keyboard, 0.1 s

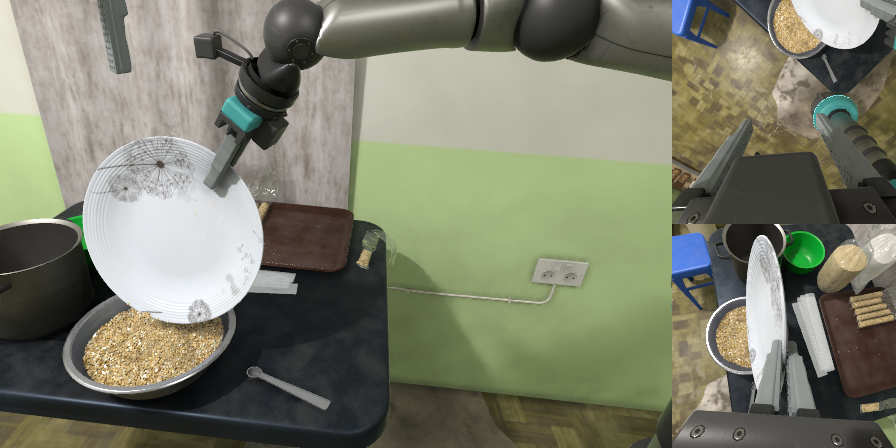R -153 220 540, -50 82 27, 39 -7 92, 6. L -188 41 290, 0 100 0, 77 0 64, 80. Camera 510, 2 47 88, 100 -5 0

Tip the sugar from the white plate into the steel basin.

R> d3 w3 k1 e1 x5
